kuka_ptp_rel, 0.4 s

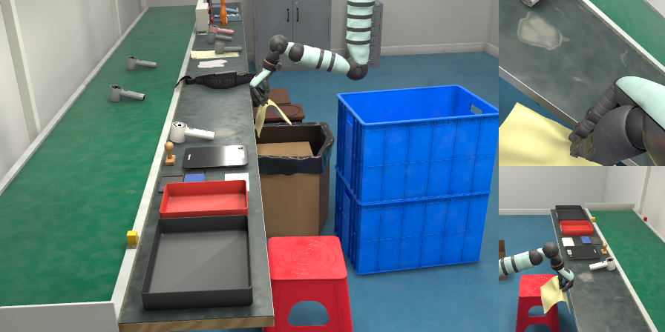R joints 0 -7 122 -2 -92 1, 365 15 64, -22 0 -97, 97 0 -22, 0, tips 14 41 125, 21 52 126, 5 55 124, -11 48 121, -28 49 110. Torso joints 267. Base. Camera 463 2209 792, -1 -91 -42, -100 3 -4

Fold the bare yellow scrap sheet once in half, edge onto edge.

PTP_REL {A1 -0.47, A2 14.44, A3 -15.12, A4 1.73, A5 -11.24, A6 -1.41}
